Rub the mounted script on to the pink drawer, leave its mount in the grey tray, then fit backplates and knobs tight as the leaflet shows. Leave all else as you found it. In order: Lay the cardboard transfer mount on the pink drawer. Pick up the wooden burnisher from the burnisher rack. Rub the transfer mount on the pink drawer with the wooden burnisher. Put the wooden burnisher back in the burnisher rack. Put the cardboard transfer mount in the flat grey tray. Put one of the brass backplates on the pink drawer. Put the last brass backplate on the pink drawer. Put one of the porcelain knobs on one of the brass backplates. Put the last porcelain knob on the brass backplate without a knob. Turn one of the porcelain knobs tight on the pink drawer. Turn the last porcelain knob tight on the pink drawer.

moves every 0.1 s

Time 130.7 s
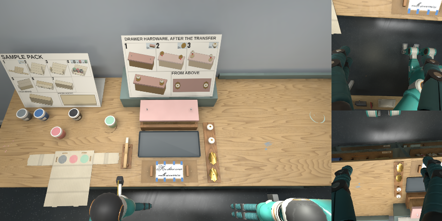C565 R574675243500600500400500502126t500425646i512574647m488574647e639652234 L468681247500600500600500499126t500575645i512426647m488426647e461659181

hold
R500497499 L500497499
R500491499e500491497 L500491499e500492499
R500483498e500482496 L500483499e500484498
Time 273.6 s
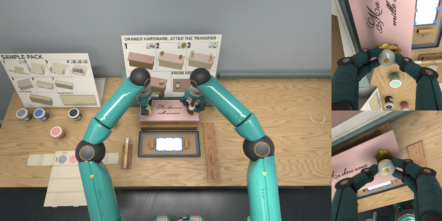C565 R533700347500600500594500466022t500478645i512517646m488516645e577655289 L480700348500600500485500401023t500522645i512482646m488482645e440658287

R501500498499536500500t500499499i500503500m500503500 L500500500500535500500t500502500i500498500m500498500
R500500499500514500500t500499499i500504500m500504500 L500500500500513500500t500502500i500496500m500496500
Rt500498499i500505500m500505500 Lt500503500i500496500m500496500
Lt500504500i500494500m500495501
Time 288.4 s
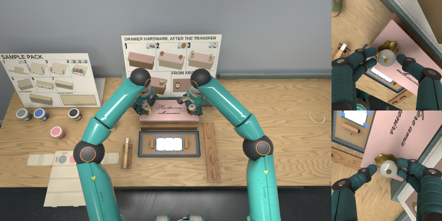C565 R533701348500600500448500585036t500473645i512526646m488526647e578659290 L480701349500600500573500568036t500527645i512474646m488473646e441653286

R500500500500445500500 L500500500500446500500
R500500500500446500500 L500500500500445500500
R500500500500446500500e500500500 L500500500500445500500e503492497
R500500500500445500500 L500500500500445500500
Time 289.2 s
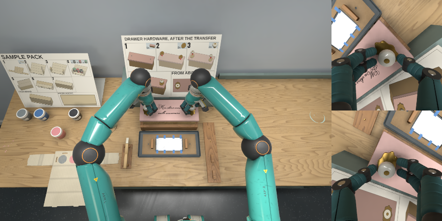C565 R532701347499600500419499441036t500473645i512526646m488526647e578661291 L479701349500600500426500567036t500527645i512474646m488473646e442648284

R500500500500445500500 L500500500500445500500
R499501500500445500500t500504500i500497500m500495500 L500500500500445500500t500496500i500503500m500503500
R500500500500444500500t500505500i500496500e501500500 L500499500500444500500t500495500i500504500m500504500e506492497
R500500499501449500500t500502500m500494500 L500500499500449500500
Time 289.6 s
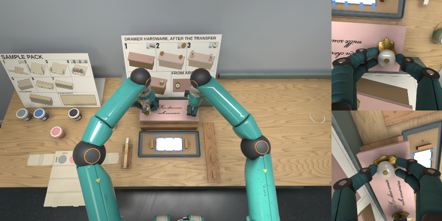C565 R532701347500600499479499402032t500474646i512524646m488523647e577662291 L479701348500600500400500501032t500524645i512476646m488475646e444646283

R500500499501469500500t500499500i500496501m500494500 L500500499500469500500t500495500i500504500m500504500
R499500499500488500500i500496501m500494500 L500500499500488499500t500501500i500504501m500504501
Ri500496501m500494500 L500500500t500501500
Ri500494500m500494500 Li500504500m500504500
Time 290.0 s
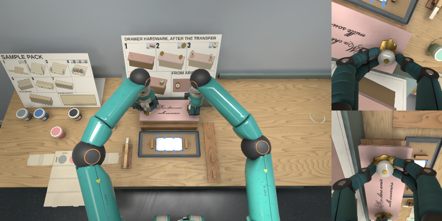C565 R532701347500600500507500400028t500472646i512519647m488517647e578662291 L480701348501600500404501473028t500524646i512480647m488480647e444645282

R500500500500504500500i500494500m500494500 L500500500500504501500i500502500m500506500
R500500500500524500500i500493499m500499499 L500500500500524501500t500499500m500501500
R500500501500546500500i500494499 L500500500500546500500t500488496i500509497m500508497
R500500501500556500500t500508498i500495498m500492497e499496499 L499500500500556500500t500477490i500517493m500516493
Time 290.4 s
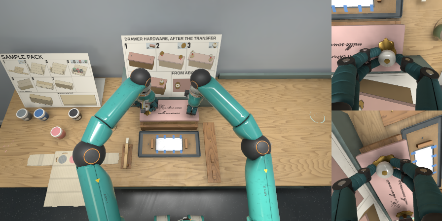C565 R532701347500600500462500407026t500472646i512513647m488517647e578662291 L480701348500600500402500519024t500523645i512482647m488482647e444646283

R499500500500557500500t500519493i500489495m500482493 L500500499500557500500t500470486i500523490m500522490
R500499500500557500500t500529488i500482491m500474489 L500500500500557500500
R500499501500557500500t500530487i500480490m500473488 L500499501500558500500m500522491
R501499500500558500500e500496499 L500499500500558500500e499503502
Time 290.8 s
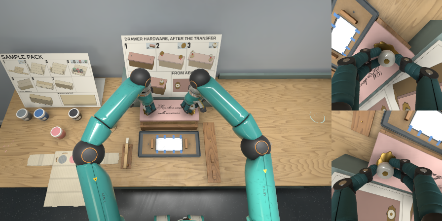C565 R531702347500600500405500468021t500476645i512512646m488516647e577661291 L480701349500600500451500587022t500521645i512482646m488482646e442649284

R501498500500558500500t500528488m500472487 L500499499500557500500
R502498500500558500500t500527488 L500499499500557500500
R503498500500558500500 L500500500500557500500
R503498500500557500500e502495498 L500499500500557500500
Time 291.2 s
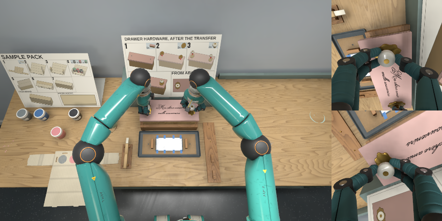C565 R531702348500600500414500551021t500477645i512513646m488516647e577661291 L480701349500600500533500594022t500521645i512482646m488482646e441651285

R503499499500558500500 L499499500500558500500
R504499499500559500500 L499499500500558500500
R504499499500558500500e501496499 L499500500500557501500e499503501
R503498498499558500500e501494498 L499500500501558500500
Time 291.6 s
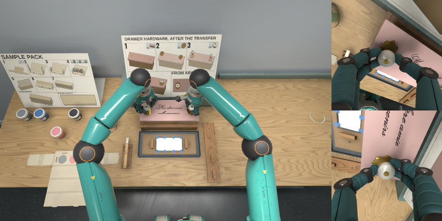C565 R532702348500600501483499599020t500478644i512514646m488516647e577659290 L480701348500600500593500536022t500521645i512482646m488482646e440653286

R503498498500558500500 L500499500500558500500
R503498498500558499500 L500499501500557500500
R503498498499557499500t500524490i500478490m500471486 L500499501501557500500
R502498497499558500500e501495498 L500499501501558500500
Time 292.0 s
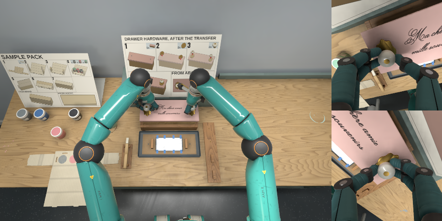C565 R532702348500600500564500577020t500478644i512514646m488516647e577658290 L480701348500600500588500452022t500521645i512483646m488483646e439656286

R502498496500558500500 L500499501501558500500
R501498496500558499500 L500499501500558500500
R500497496499554499500e499494498 L500499501500554500500e503501500
R500497496499534500500 L500499501501534500500
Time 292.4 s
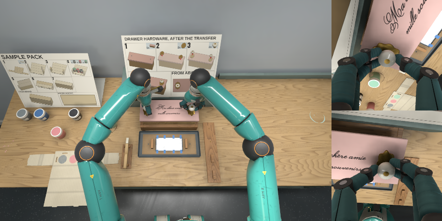C565 R533702348500600500600500508020t500477644i512513646m488516647e577657289 L480701348500600500527500404022t500522645i512483646m488483646e439657287

R500497496499513500500 L500499501501513500500
hold
hold
R499498496500517499500 L500498501501517500500
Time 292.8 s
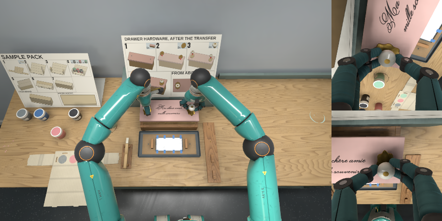C565 R533702348500600500600500500020t500477644i512512646m488515647e577656289 L480701348500600500520500402022t500522645i512483646m488483646e439657287

R498498496500533499500 L500498501501534500500
R498497496499540500500 L500499501501540500500
R498496496499539500500t500526489i500482492m500473487e497494497 L501499501500538500500
R499495497500524500500 L502499500500525500500
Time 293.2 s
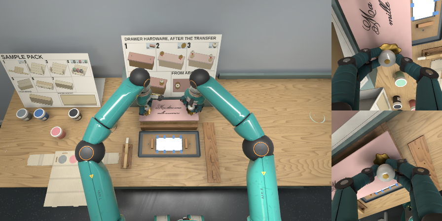C565 R532703347500600500586500449009t500480644i512506644m488507645e577656289 L479701348500600499468499405021t500522645i512483646m488483646e439658287

R500494497500509500500t500525488m500480490
Rt500525488i500484492m500481491
hold
Rt500519492i500488494m500486493 Lt500479491i500516494m500516493
R502495498t500507498i500496498m500495498 Lt500493498i500506498m500506498
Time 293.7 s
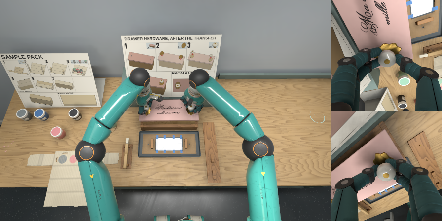C565 R532703347500600500584500446008t500481644i512505644m488506645e576655289 L479701348500600500465500406022t500522645i512483646m488483646e439659288

Rt500499500i500501500m500501500 Lt500501500i500499500m500499500
Rt500498500i500503500m500502500 Lt500502500i500498500m500498500
Rt500497500i500503500m500503500 Lt500502500i500497500m500496500
R502493499t500498499i500504499m500504499 L501497500t500503500i500495500m500496500
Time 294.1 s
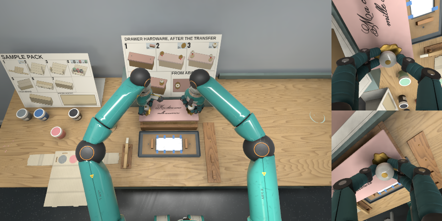C565 R532702347500600500584500446017t500475645i512509645m488510646e577655288 L480700348500600500464500407029t500526645i512481646m488480647e440659288

R501490499t500488500i500520500m500520499 L501493500t500512500i500486500m500485500
R500481499t500481500i500530500m500525500 L500484499t500514500i500486500m500485500
R501471497t500481500i500531500m500530499 L499474497t500508500i500489500m500489500
R502466493t500492501i500513501m500514501 L497465492t500502500i500494500
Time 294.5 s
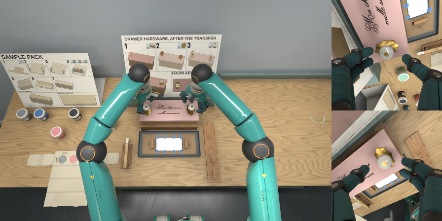C565 R533692346500600500584500446064t500456645i512538646m488536646e574652287 L480692347500600500464500407054t500537645i512467646m488466647e441656287

R504463488t500503501i500501501m500503501 L495462486
R507466482t500508500 L492464481t500499500
R509471478t500507500 L491470478
R508477478i500498500 L492477479500500500500
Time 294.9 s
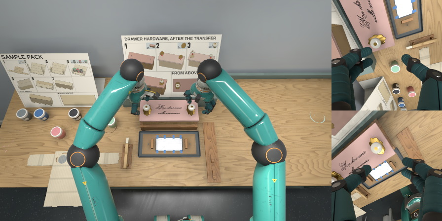C565 R535680339500600500584500446057t500462645i512536647m488536647e578645284 L476679340500600500464500407054t500537645i512465646m488466647e438649283

R507482482e515485491 L494483484
R504490490 L496490491
hold
R500501500
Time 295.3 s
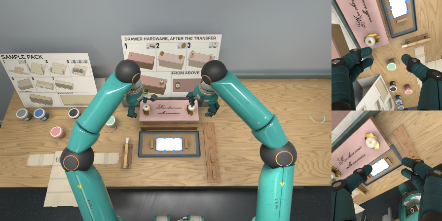C565 R537675334500600500584500446054t500464646i512535647m488535647e583641281 L475674336500600500464501407054t500537645i512465646m488466647e435647281

L500500501
hold
hold
hold
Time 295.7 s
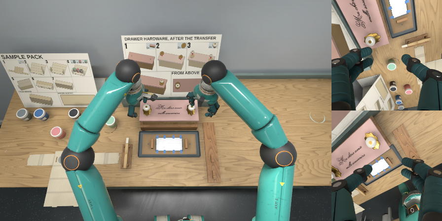C565 R537675334500600500584500446054t500464646i512535647m488535647e583641281 L475674336500600500464500407054t500537645i512465646m488466647e435647281

hold
hold
hold
hold
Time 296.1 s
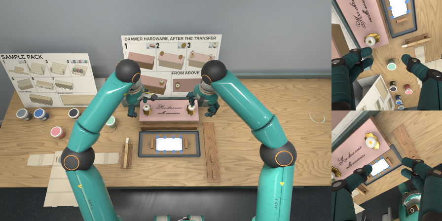C565 R537675334500600500584500446054t500464646i512535647m488535647e583641281 L475674336500600500464500407054t500537645i512465646m488466647e435647281

done
